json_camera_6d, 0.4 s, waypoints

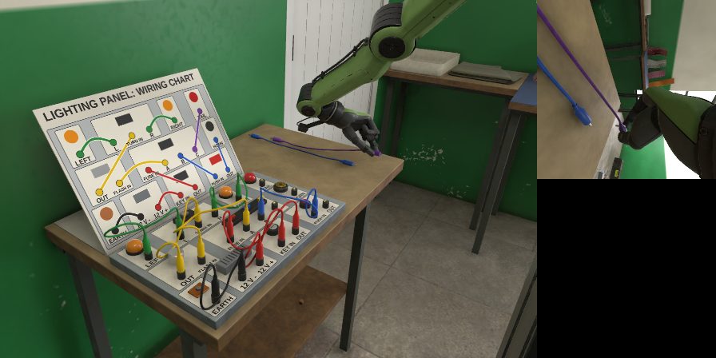R 283 -78 1129, 57 81 -12, 66 -37 65, 1, tips 16 35 124, 16 58 125, 6 46 62, -10 44 55. Camera 1332, 1 -88 -47
{"arm": {"position": [0.283, -0.078, 1.129], "rotation": [-0.482, 0.448, 0.753, 0.663, -0.375, 0.648], "gripper": 0.001, "thumb": [0.016, 0.035, 0.124], "index": [0.016, 0.058, 0.125], "middle": [0.006, 0.046, 0.062], "ring": [-0.010, 0.044, 0.055]}}

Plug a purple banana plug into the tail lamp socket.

{"arm": {"position": [0.284, -0.096, 1.120], "rotation": [-0.490, 0.448, 0.748, 0.660, -0.370, 0.654], "gripper": 0.000, "thumb": [0.017, 0.046, 0.120], "index": [0.018, 0.047, 0.121], "middle": [0.006, 0.045, 0.063], "ring": [-0.010, 0.044, 0.055]}}
